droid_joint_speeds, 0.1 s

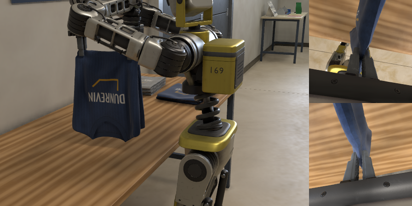R joints 108 5 -88 53 -76 104 -128, 526 -30 1192, -3 1 -100, 5 100 1, 8. L joints 112 11 -79 108 -66 98 97, 299 -19 1192, 4 1 -100, -5 -100 -1, 7. Torso joints 485. Base. Camera -386 1328 1457, 38 -88 -29, -92 -40 -1

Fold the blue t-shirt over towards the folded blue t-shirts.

[0.03, 0.21, 0.08, 0.11, 0.08, -0.04, 0.27, 0.93, 0.31, 0.13, -0.18, -0.03, 0.21, -0.04, -0.55, 0.96, -0.013, 0.000, 0.000, 0.00]
